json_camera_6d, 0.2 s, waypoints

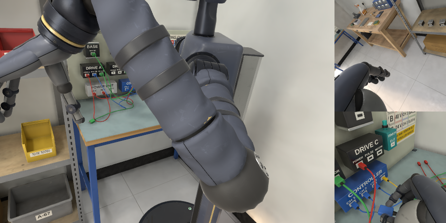R -175 -205 1385, -59 46 66, 58 -33 74, 4, tips 16 33 124, 16 60 125, 7 45 63, -10 43 56, -22 42 51. L -205 5 354, -9 88 46, 100 7 7, 96, tips 15 12 123, 21 -106 124, 4 -106 125, -13 -107 122, -28 -104 102. Base. Camera 666, 9 -88 -46
{"right": {"position": [-0.175, -0.205, 1.385], "rotation": [-0.559, -0.826, 0.076, 0.583, -0.326, 0.744], "gripper": 0.004, "thumb": [0.016, 0.033, 0.124], "index": [0.016, 0.060, 0.125], "middle": [0.007, 0.045, 0.063], "ring": [-0.010, 0.043, 0.056], "little": [-0.022, 0.042, 0.051]}, "left": {"position": [-0.205, 0.005, 0.354], "rotation": [-0.028, -0.464, 0.885, 0.995, 0.068, 0.067], "gripper": 0.096, "thumb": [0.015, 0.012, 0.123], "index": [0.021, -0.106, 0.124], "middle": [0.004, -0.106, 0.125], "ring": [-0.013, -0.107, 0.122], "little": [-0.028, -0.104, 0.102]}, "base": [0.000, 0.000, 0.000]}

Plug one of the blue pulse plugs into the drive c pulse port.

{"right": {"position": [-0.148, -0.234, 1.418], "rotation": [-0.488, -0.855, 0.173, 0.709, -0.274, 0.650], "gripper": 0.000, "thumb": [0.017, 0.045, 0.121], "index": [0.018, 0.049, 0.121], "middle": [0.007, 0.045, 0.063], "ring": [-0.010, 0.043, 0.056], "little": [-0.021, 0.042, 0.052]}, "left": {"position": [-0.205, 0.005, 0.354], "rotation": [-0.028, -0.464, 0.886, 0.995, 0.068, 0.067], "gripper": 0.096, "thumb": [0.015, 0.012, 0.123], "index": [0.021, -0.106, 0.124], "middle": [0.004, -0.106, 0.125], "ring": [-0.013, -0.107, 0.122], "little": [-0.028, -0.104, 0.102]}, "base": [0.000, 0.000, 0.000]}
